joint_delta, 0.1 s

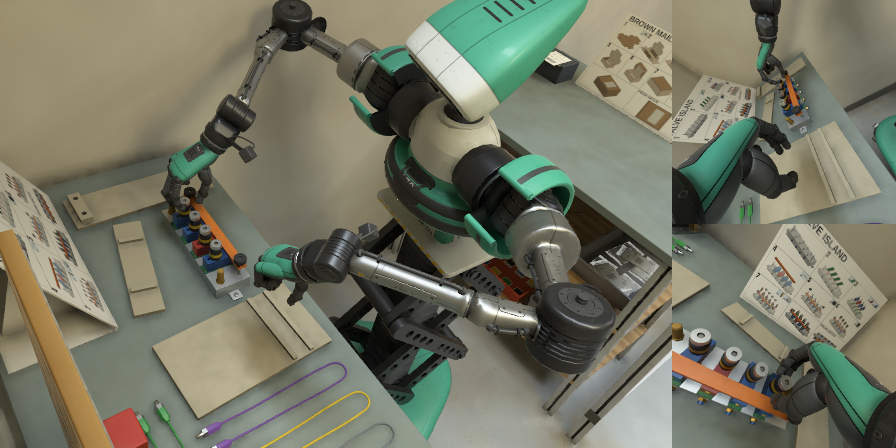R joints 115 72 -117 122 58 -57 61, 494 -247 951, 1 0 -100, 100 2 1, 29, tips 15 26 125, 23 67 125, 7 72 126, -10 40 66, -21 40 59. L joints 116 57 -109 114 114 -49 -25, 446 93 1012, 1 -1 -100, -28 96 -1, 34, tips 15 -23 124, 23 -71 125, 6 -71 125, -10 -40 66, -21 -39 60. Torso joints 261. Base. Camera 800 637 1801, -46 -57 -68, -85 50 16

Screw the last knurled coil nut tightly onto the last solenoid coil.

R499526503480520513451497t500500499i500500500m499496498r500500500l500500500 L500500500501500500501500t500500500i500500500r500500500l499500499 B500500500
